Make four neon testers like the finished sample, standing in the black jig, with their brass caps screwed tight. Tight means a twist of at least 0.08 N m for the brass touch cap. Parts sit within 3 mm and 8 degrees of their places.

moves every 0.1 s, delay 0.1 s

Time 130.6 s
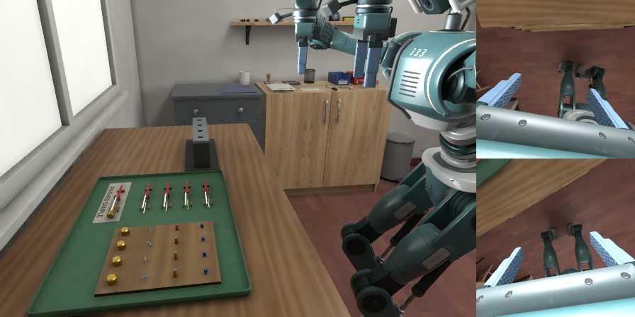C522 R544536510500600500514500599110e570514573 L564532433501600500514500599110e614488378

hold
R500497500 L500497500
R500491500e500491500 L500491500e500491500
R500486500e500485501 L500486500e500485500
R500487500e500486501 L500487500e500486499
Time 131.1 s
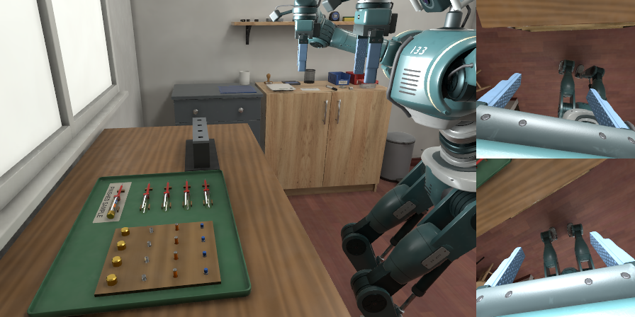C522 R544532510500600500514500599110e570510573 L564528433501600500514500599110e614484379

R500494500 L500494500e500493499
hold
L500500500
hold
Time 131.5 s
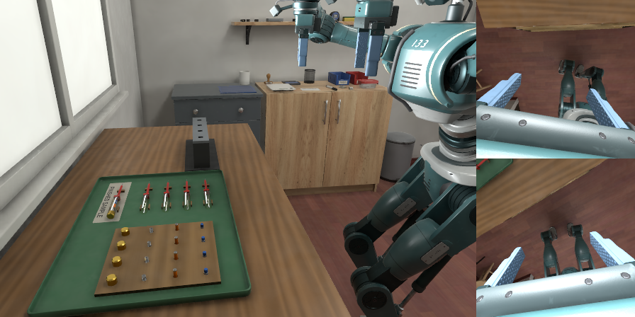C522 R544531510500600500514500599110e570508573 L564526433501600500514500599110e614483378

hold
hold
B504502494
B513505480
B524508464
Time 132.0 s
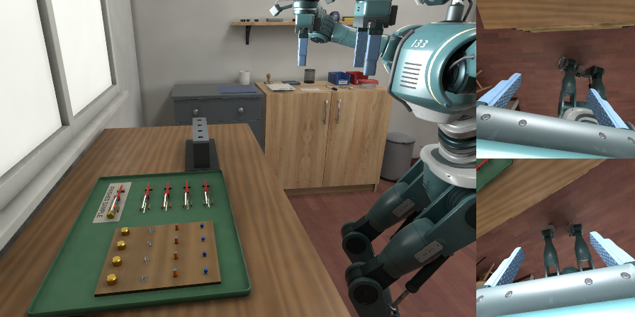C522 R543530512500600500516500599110e569508574 L561526435500600500516500599110e608483379

R497501501 B534511451
B542513440
B546514433
B548514431
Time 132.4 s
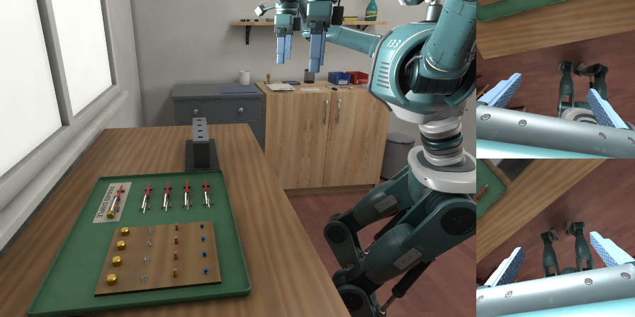C522 R529530528500600500533500594110e566508584 L533526448501600500533500594110e571483385

B546514433
B543513438
B536511447
B527509459
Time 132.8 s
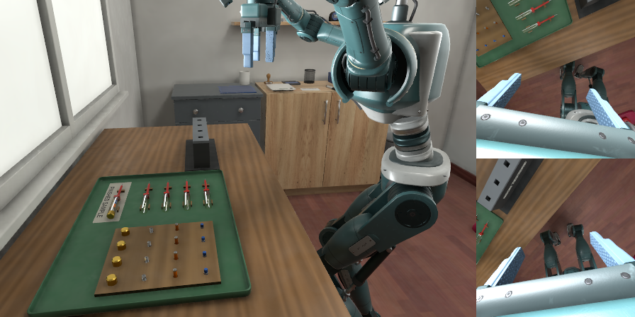C522 R517531548500600500550500586110e565508596 L506526469501600500551500586110e531482399

B517506474
B507502489
hold
hold
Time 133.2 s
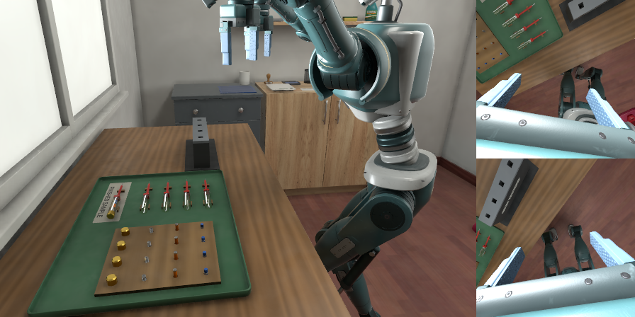C522 R515531553500600500555500584110e565508599 L501526475501600500555500584110e522482404

hold
hold
hold
hold
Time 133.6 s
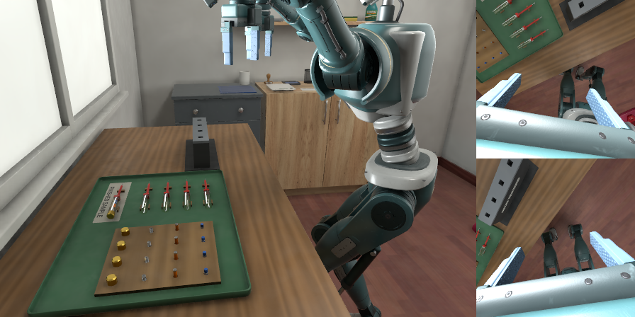C522 R515530553500600500555500584110e565508599 L501526475501600500555500584110e522483404

hold
L500500500500499500500
L499500499500498500500
L499501499500496500500
L498501498501493500500
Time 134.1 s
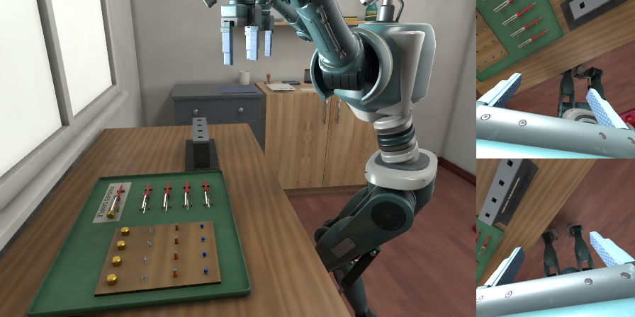C522 R515530553500600500555500584110e565508599 L501526474501600500552500586110e522483404

L497501497501490500500
L496501497501487500500
L495502497501485501500
L495502496501483501500
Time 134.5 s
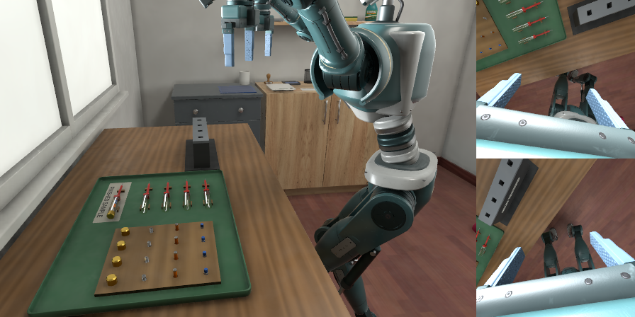C522 R515530553500600500555500584110e565508599 L499527473500600502535498594110e523483402

L495502494502480500500e507500495
L494503493502478500500
L494503493502476500500
L493504493502474499500
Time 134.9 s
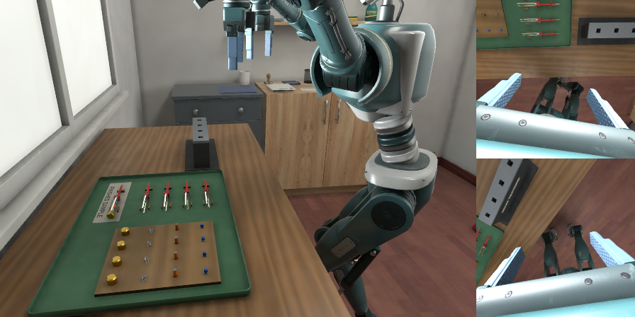C522 R515530553500600500555500584110e565508599 L496528470499600505502495600110e526484400

L492504492503472499500
L492504491503470499500
L492505491503468499500
L491506491504467499500
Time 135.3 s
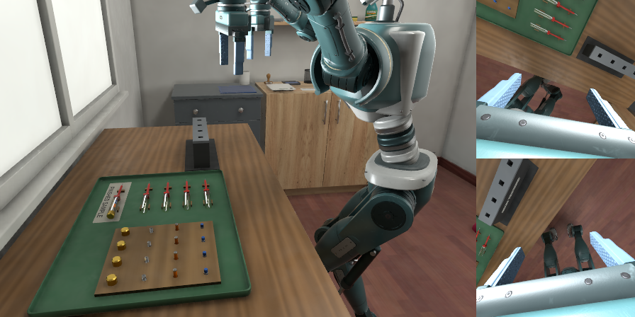C522 R515530553500600500555500584110e565508599 L493530467498600509457491590110e529486397

L491506489504465498500
L492507489504464497500
L492507489504463496500
L492508489505462496500e509507492
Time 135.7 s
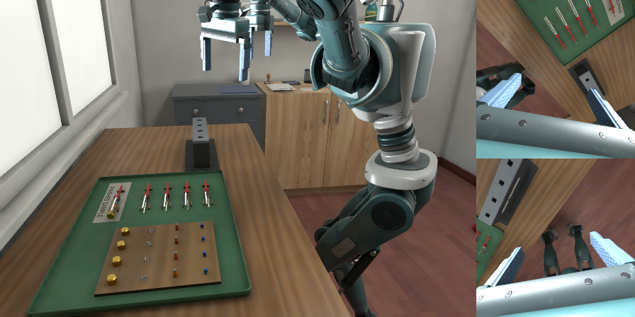C522 R515530553500600500555500584110e565508599 L489533462496599513416490554110e533488393

L491509488505461496500e508510491
L491510488506460495500e507510491
L492510489506460494500e507509491
L493511489506459493500e507510492
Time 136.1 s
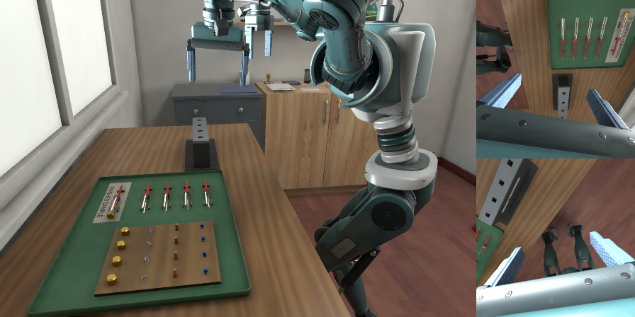C522 R515530553500600500555500584110e565508599 L485537457494598520400495495110e536492389

L493512489506460492500e507510493
L493512490506459492500e507511492
L494513490506459491500e507511492
L495514491507460490500e506512493
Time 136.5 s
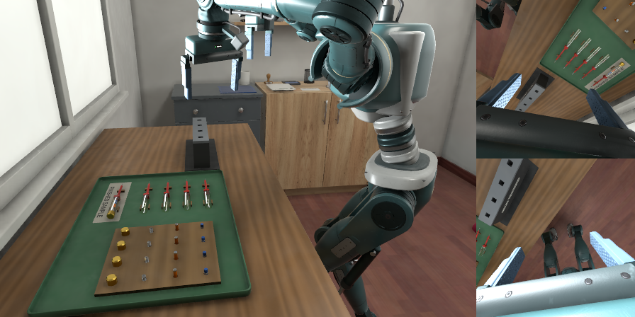C522 R515530553500600500555500584110e565508599 L482543453493597525422510438110e539497386

L495514492507460490500e506512493
L495514492507461489500e505512494
L495514493507462489500e505512494
L496515494507462488500e504512495
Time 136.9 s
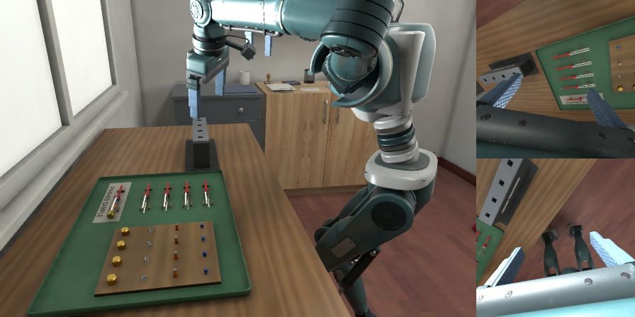C522 R515530553500600500555500584110e565508599 L480549449491595531474528408110e542503383

L497516495506464487500e503512495
L497515496506465487500e501513496
L497515497506466487500e503513495
L498515498506467487500e503512496
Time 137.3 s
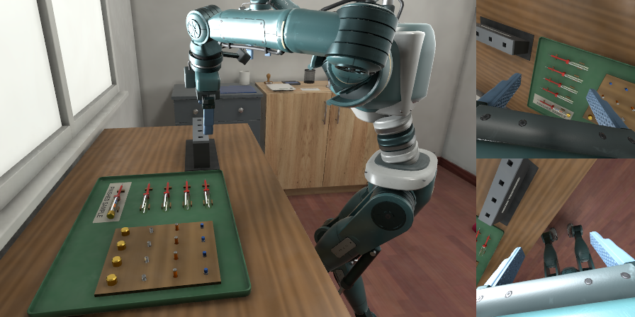C522 R515530553500600500555500584110e565508599 L478556447492593536530537412110e543508381

L498515498506468487500e502511497
L498514499506470488500e502511497
L498514500506472488500e502511497
L499514501505473487500e500511498
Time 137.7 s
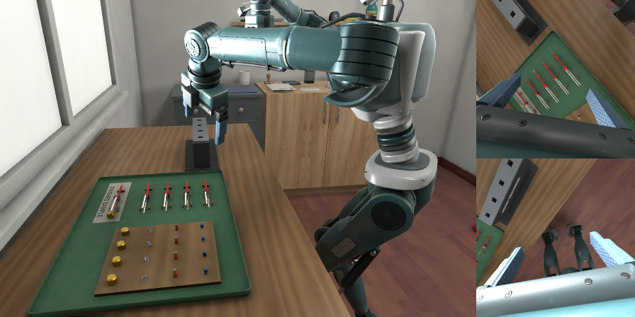C522 R515530553500600500555500584110e565508599 L478563447491591541573534440110e544513380

L499512501504475488500e500511498
L500511501504477489500e500509499
L500511502504479489500e501508498
L500511502504480489500e499509499
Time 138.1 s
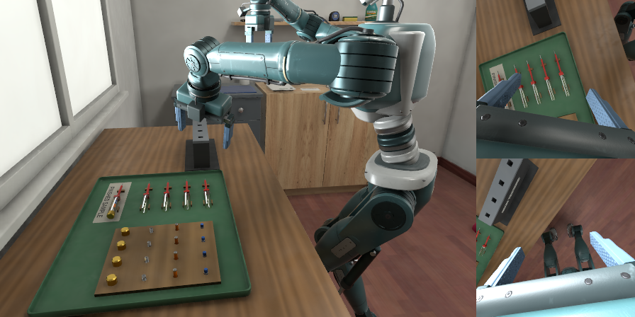C522 R515530553500600500555500584110e565508599 L477568447492589544594522473110e544517379

L500509502504482490500e500507499
L500508502503485492500e501504499
L500508502503486493500e500504500
L500507502502488493500e500506499
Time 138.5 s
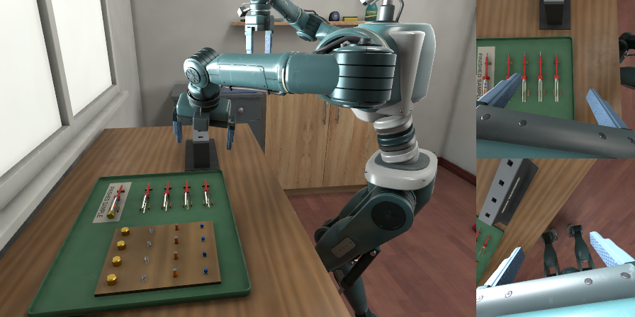C522 R515531553500600500555500584110e565508599 L477572448492588547599510498110e544520379

L500505502502490494500e500506499
L500504501502492495500e501503499
L501504501501493496500e500502500
L500503501501495497500e500501500
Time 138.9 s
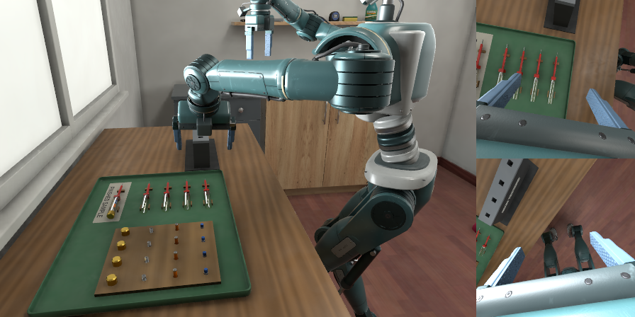C522 R515531553500600500555500584110e565508599 L478574449493587549599501512110e544522379

L500501501
L500500500500499499500
L500500500
hold
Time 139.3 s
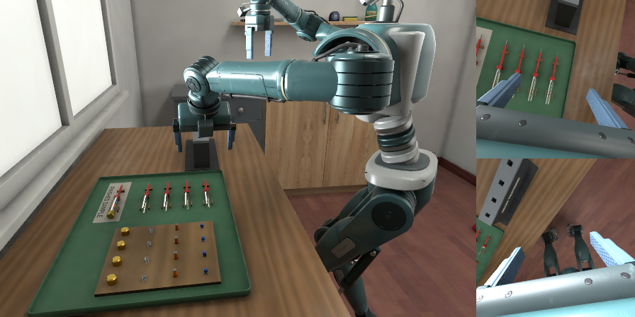C522 R515530553500600500555500584110e565508599 L478574449493587549599500514110e543522379

hold
L500506500500500500460
L501513500500500500460
L500522500500500501460
L500531500500500501460
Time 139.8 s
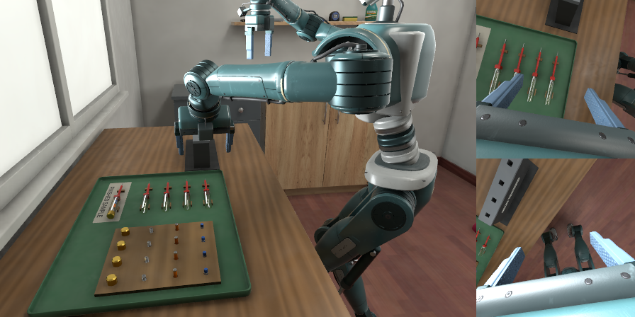C522 R515530553500600500555500584110e565508599 L478578449493587549599500514094e543521379

L500536500500500500460e494503501
L501536499500500500460e494505501
L500529499500500500462
L500520499
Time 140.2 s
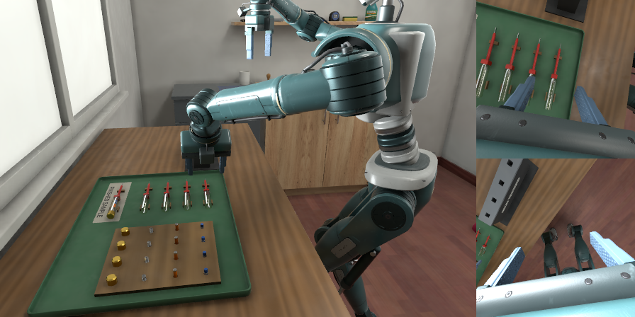C522 R515531553500600500555500584110e565508599 L478594449493587549599500514058e540523380

L500511500
L500505500
L500502500
hold
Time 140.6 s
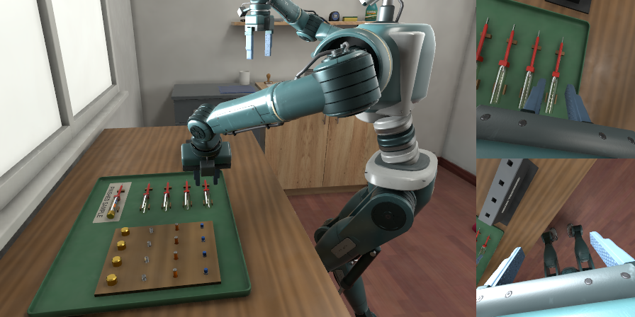C522 R515530553500600500555500584110e565508599 L478598449493587549599500514034e539523380

hold
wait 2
L500506500
L500512500
L500516501
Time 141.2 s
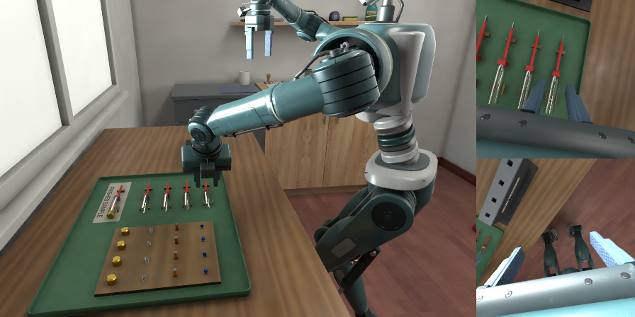C522 R515530553500600500555500584110e565508599 L478601449493587549599500514034e538523380

L499517501
L500515500
L500513500
L500508500
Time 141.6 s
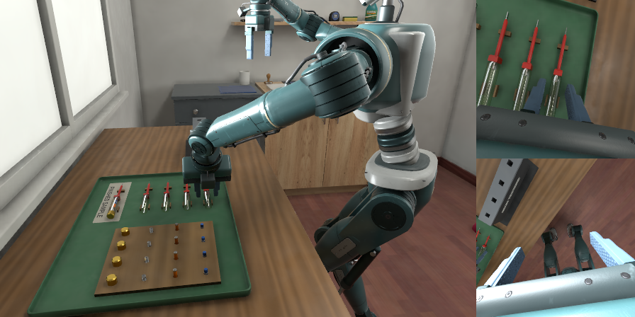C522 R515530553500600500555500584110e565508599 L478607449493587549599500514034e534523382

L500504501500500500466
hold
L500501500
hold
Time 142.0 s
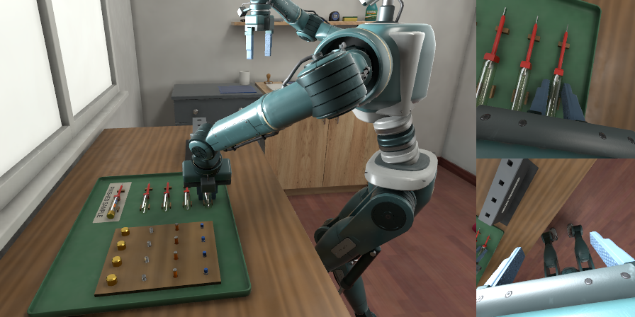C522 R515530553500600500555500584110e565508599 L478608449493587549599500514018e534523382

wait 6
L500499500
L500493500
L500484500
L500474503498503500500
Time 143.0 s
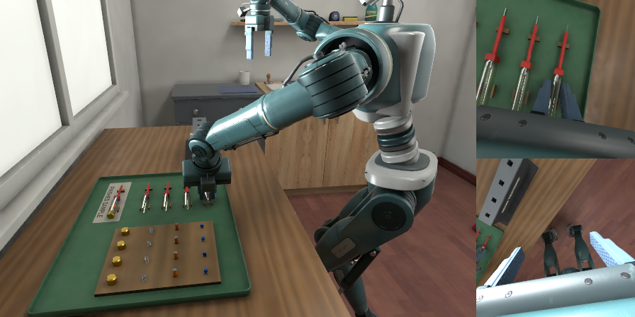C522 R515531553500600500555500584110e565508599 L478606449493587549599500514017e535523381

L500468506496508500500
L499469510493516500500
L498472513490522500500
L497474515488525501500
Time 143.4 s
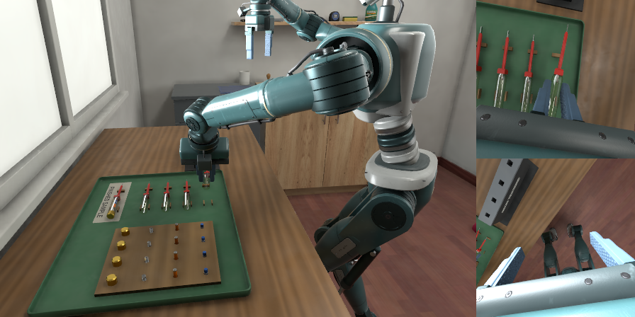C522 R515530553500600500555500584110e565508598 L478593452501591542600500496017e531523383

L497474516487525502500
L496473516488525504500
L495473515489525505500
L495473515489525506500
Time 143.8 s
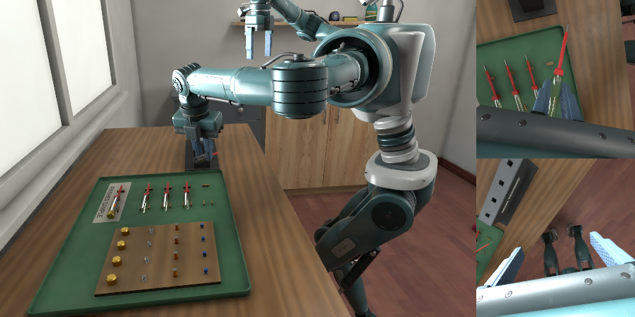C522 R515530553500600500555500584110e565508598 L476581459509597522591501459017e518527390

L495473516489525506500
Re500499500 L495475517490525507500e473499524
L494477519491525509500
L493480520492525510500
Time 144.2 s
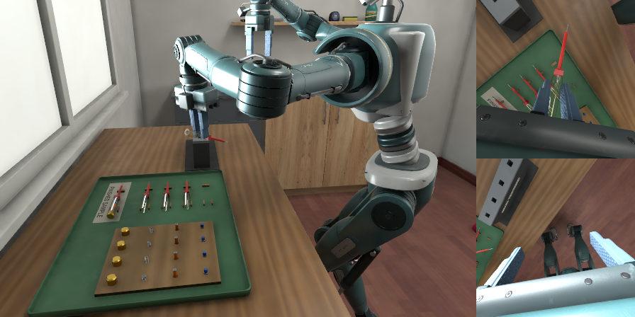C522 R515530553500600500555500584110e565508599 L473570466504600503569500427017e505527400

L491483522493525510500
L490485524495525510500
L491486525496525511500
L492488527497525512500
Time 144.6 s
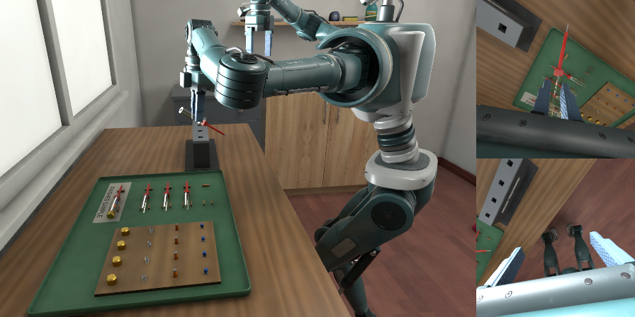C522 R515531553500600500555500584110e565508599 L469562476488599495536500407017e497526410

L492490529497525513500
L492493531499525513500
L491495534500525512500
L491497536501525512500e493498513
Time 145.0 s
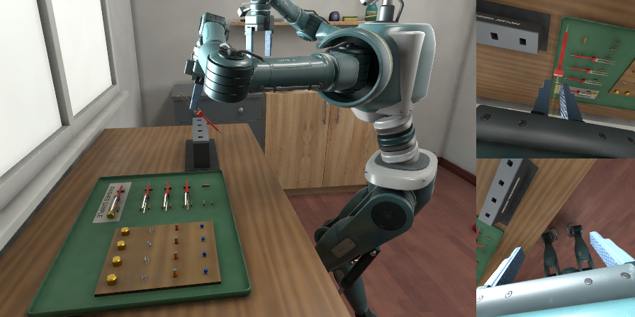C522 R515531553500600500555500584110e565508599 L465558490468595500498500400017e492525418

L492499538503525513500e495500509
L493499537504525512500e496502508
L494500536505525511500e498503504
L493500538507526511500
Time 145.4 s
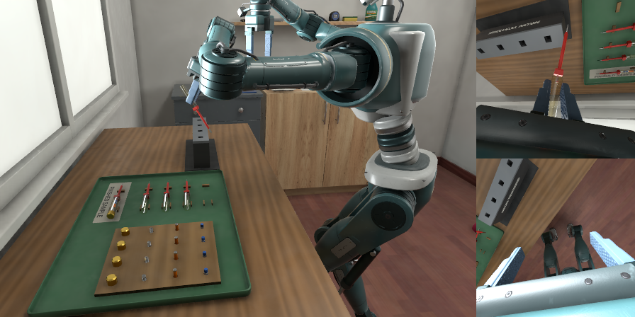C522 R515530553500600500555500584110e565508599 L462557506455587519461499408017e490525422

L493500537507525510500
L494499537508525510500
L495499537509525509500
L496499537510525508500
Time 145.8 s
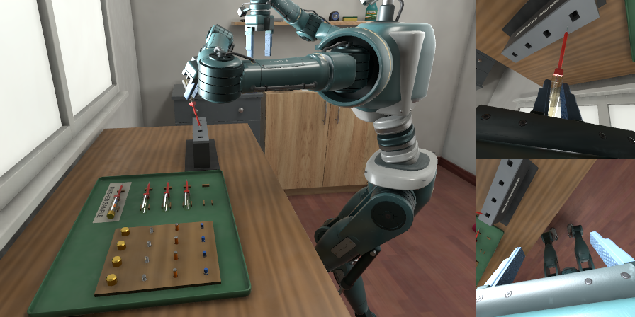C522 R515530553500600500555500584110e565508599 L459557523454576545429499430017e490528424

L497499538511525507500
L497498537512525506500
L497499536512525504500
L498499535512525503500
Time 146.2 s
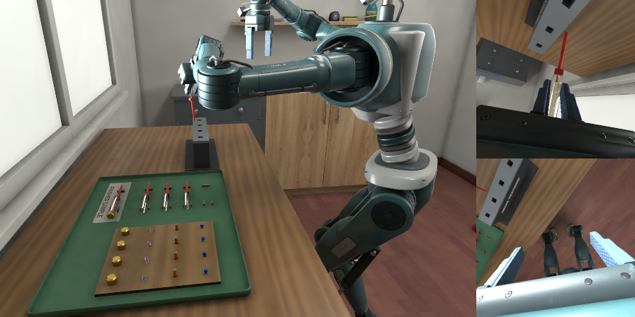C522 R515530553500600500555500584110e565508599 L458556540470563572408499462017e488533428

L497499533512522502500
L497499528509516501500
L498498522506509501500
L499499514503504501500
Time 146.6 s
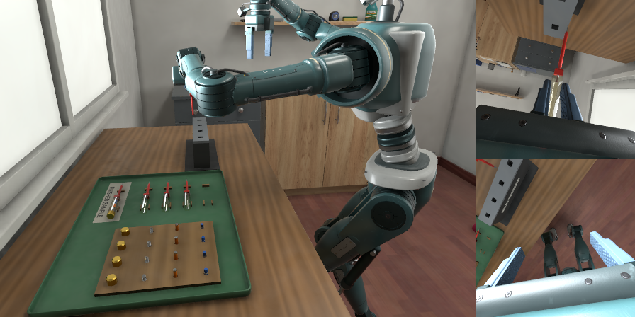C522 R515531553500600500555500584110e565508599 L457556554491551586401500490017e486538437

L499500506
L500500502
hold
hold
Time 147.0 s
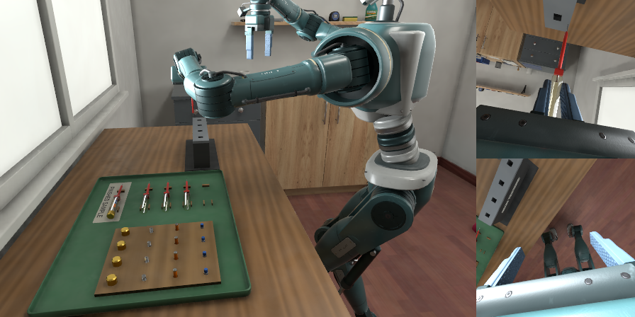C522 R515530553500600500555500584110e565508599 L457555556493549587400499492017e486539438

hold
hold
L506502503499501500500
L511504507
L512508508500501500500
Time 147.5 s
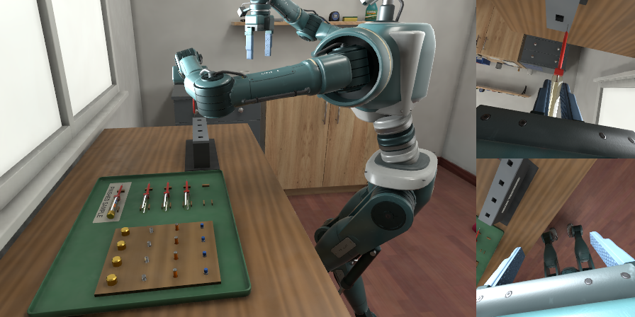C522 R515530553500600500555500584110e565508599 L459556558493550586400499493017e486539439

L509512505500501500500
L505513502e500501500
L502511501
L500506500
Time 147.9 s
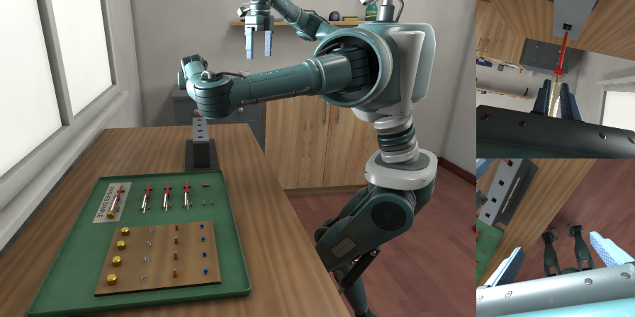C522 R515531553500600500555500584110e565508599 L462561559494550586400499494017e486540439

L500505500
hold
hold
hold
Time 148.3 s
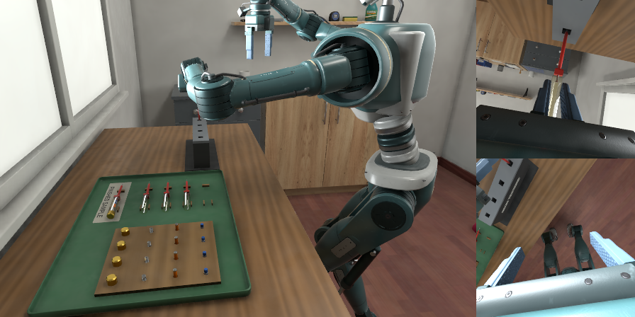C522 R515530553500600500555500584110e565508599 L462563559494550586400499494017e486540439

L500506500
L500513500
L500523500
L499529499
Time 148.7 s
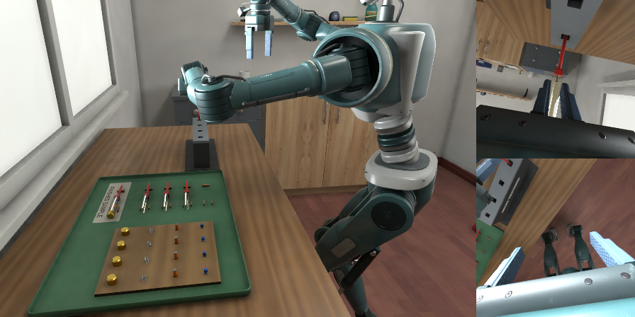C522 R515530553500600500555500584110e565508599 L462568559494550586400499494017e486543439

L499529499
L500525500
L500519500
L500513500
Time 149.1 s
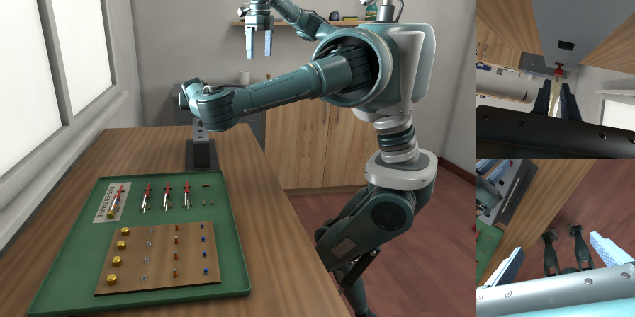C522 R515530553500600500555500584110e565508599 L461579559494550586400499494017e488548440

L500507500
L499505500
hold
hold
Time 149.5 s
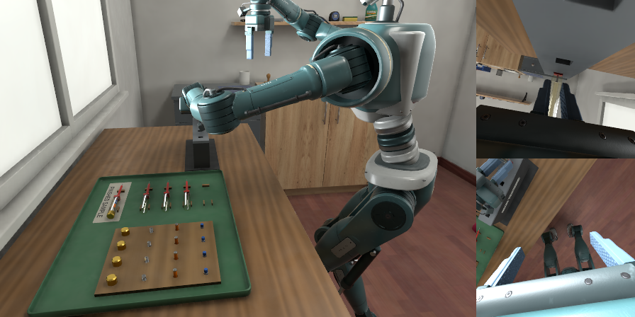C522 R515530553500600500555500584110e565508599 L462581559494550586400499494017e488549440

hold
L500500500500500500517
hold
L500500500
hold
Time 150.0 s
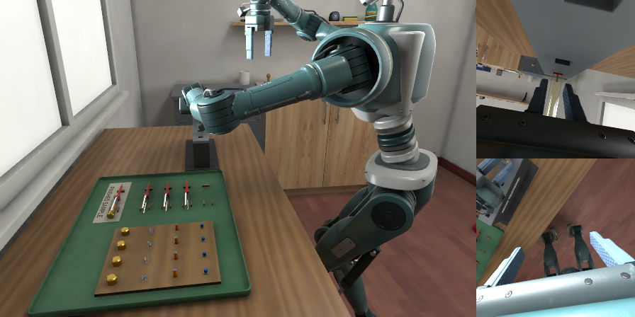C522 R515531553500600500555500584110e565508599 L461581559494550586400500494034e488549440

hold
hold
hold
hold
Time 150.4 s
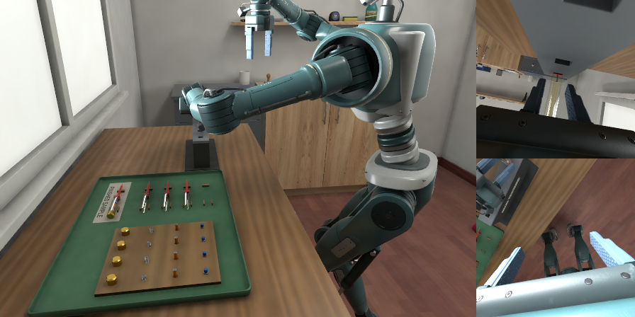C522 R515530553500600500555500584110e565508599 L462581559494550586400499494034e488549440

L500498496
L501496490
L501494480499498500500
L501493471497494500500
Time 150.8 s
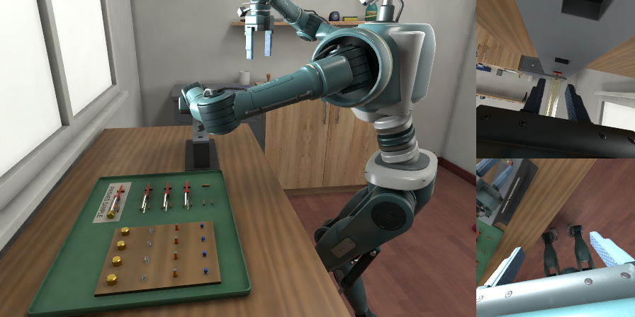C522 R515531553500600500555500584110e565508599 L462580555493551586400499493034e488547435

L500494468494489499500
L500497471492483498500e505493481
L499498473490479497500e505498486
L498499472489476496500
